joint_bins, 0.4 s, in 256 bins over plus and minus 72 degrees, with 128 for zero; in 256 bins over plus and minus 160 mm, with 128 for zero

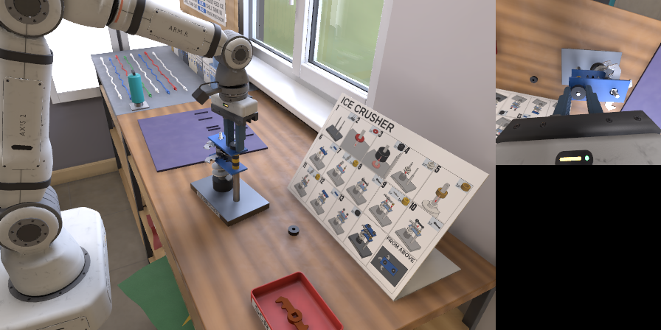R joints -8 10 106 0 64 165, 514 62 192, 0 0 -100, -39 92 0, 25. Torso joints 405. Camera 266 -694 643, 29 79 -54, 94 -35 0

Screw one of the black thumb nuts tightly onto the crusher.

128 128 128 127 128 129 81 128
